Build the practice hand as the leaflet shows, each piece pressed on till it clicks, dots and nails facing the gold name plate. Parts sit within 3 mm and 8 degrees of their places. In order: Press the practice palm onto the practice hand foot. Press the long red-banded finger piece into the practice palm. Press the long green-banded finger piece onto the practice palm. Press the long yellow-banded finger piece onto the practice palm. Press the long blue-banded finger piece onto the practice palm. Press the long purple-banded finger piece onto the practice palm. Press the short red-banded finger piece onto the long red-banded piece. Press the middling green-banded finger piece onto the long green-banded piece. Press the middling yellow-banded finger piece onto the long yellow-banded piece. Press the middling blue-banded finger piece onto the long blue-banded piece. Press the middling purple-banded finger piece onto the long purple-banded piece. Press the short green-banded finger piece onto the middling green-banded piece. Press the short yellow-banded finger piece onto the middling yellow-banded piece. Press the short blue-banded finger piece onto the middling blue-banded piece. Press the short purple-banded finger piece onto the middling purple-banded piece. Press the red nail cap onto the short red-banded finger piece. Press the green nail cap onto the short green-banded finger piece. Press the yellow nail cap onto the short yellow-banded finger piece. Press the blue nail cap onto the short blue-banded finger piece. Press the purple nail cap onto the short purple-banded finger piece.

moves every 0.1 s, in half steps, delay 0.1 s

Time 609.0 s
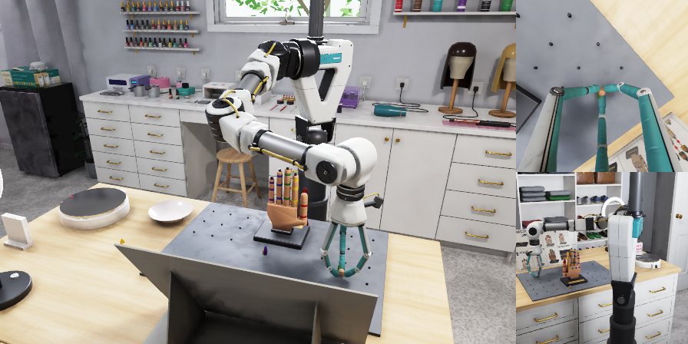C524 R548645437500600500487500401011t500489699i509505698m488508699e479566494

R500454504
hold
hold
hold
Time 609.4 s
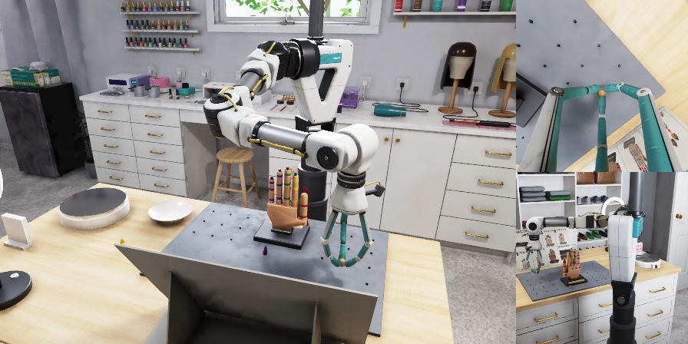C524 R548638437500600500487500401011t500489699i509505698m488508699e478563493

hold
R497474512500504500500
R490450522500510500500
R477422540500526500500
R464408558500544500500
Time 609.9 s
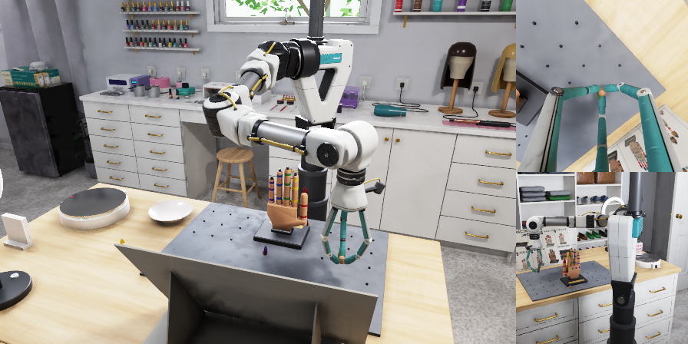C524 R547634439500600500484500401011t500489699i509505698m488508699e475561494

R453402575500562500500m511491496
R447400583502574501500e423460532
R446402590502580501500t500509497i489495496m512490495
R444404591502582501500m513490494
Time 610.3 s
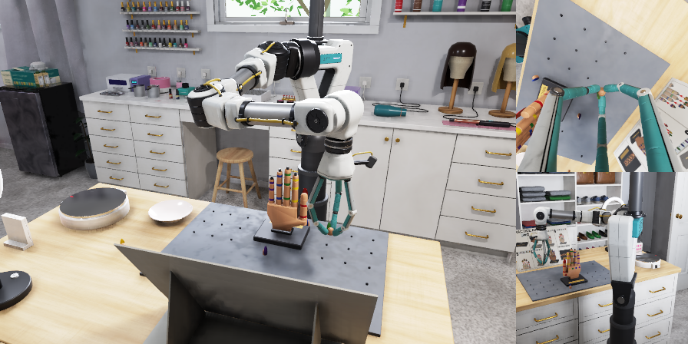C524 R539619450501600499452500412011t500489699i509505698m487507699e463555498

R444408595502582501500i490494496
R441408596502582501500m514491494
R440410598502582501500
R440414598502580501500
